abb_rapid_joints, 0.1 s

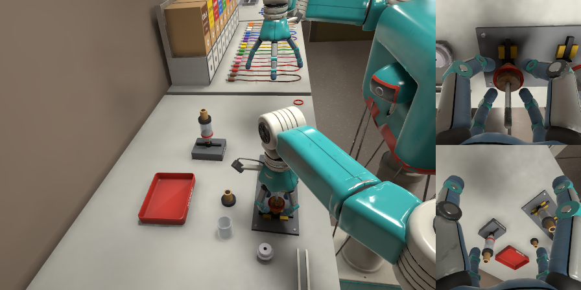R joints 93 29 -50 91 96 -114 -7, 416 -49 256, 0 0 -100, 0 100 0, 126, tips 0 -73 123, 72 0 123, 0 72 123, -72 0 123. L joints 62 69 -60 118 -94 88 13, 403 287 60, 0 0 -100, 67 -74 0, 48, tips 0 31 123, 31 0 123, 0 -31 123, -31 0 123. Torso joints 457. Base. Camera 425 689 564, 19 -76 -63, -98 -16 -10
T_ROB_R: MoveAbsJ [92.7,28.8,-49.7,91.0,95.8,-113.6,-7.0], vmax, fine, tool0;
T_ROB_R: g_MoveTo 126.1;
T_ROB_R: Set_thumb [0.0,-72.6,123.2];
T_ROB_R: Set_index [72.4,0.0,123.3];
T_ROB_R: Set_middle [0.0,72.4,123.3];
T_ROB_R: Set_ring [-72.4,0.0,123.3];
T_ROB_L: MoveAbsJ [62.3,68.9,-60.5,117.6,-94.5,88.2,12.8], vmax, fine, tool0;
T_ROB_L: g_MoveTo 48.0;
T_ROB_L: Set_thumb [0.0,30.7,123.2];
T_ROB_L: Set_index [30.7,0.0,123.0];
T_ROB_L: Set_middle [0.0,-30.8,123.0];
T_ROB_L: Set_ring [-30.7,0.0,123.4];
Set_torso [457.0];
Set_base [0.0,0.0,0.0];

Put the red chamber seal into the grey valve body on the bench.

T_ROB_L: g_MoveTo 36.1;
T_ROB_L: Set_thumb [0.0,21.7,123.2];
T_ROB_L: Set_index [22.7,0.0,123.0];
T_ROB_L: Set_middle [0.0,-22.8,123.0];
T_ROB_L: Set_ring [-21.7,0.0,123.4];
Set_base [0.3,0.0,0.0];
